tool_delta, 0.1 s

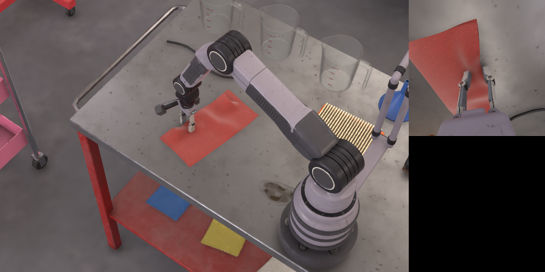R -59 1637 1175, -2 100 3, -65 -4 76, 25. Camera 1656, 0 82 57, 100 1 0

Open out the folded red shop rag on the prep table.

R499492499469502500494
